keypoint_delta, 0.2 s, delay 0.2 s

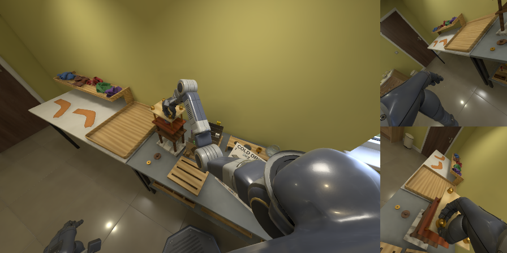R -112 475 546, 0 100 0, -79 0 61, 15, tips 12 31 124, 23 61 125, 5 60 125, -10 40 62, -21 39 57. L -381 605 28, -9 99 10, 67 13 -73, 96, tips 15 12 123, 21 -106 124, 4 -106 125, -13 -107 122, -28 -104 102. Base. Head -26 46. Camera 860, 0 72 70, 100 0 0

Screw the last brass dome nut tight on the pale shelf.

R500500500487500506514500493t507528488i497484494m500486494r500500496l500500497 L500500500t500500500 B500500500
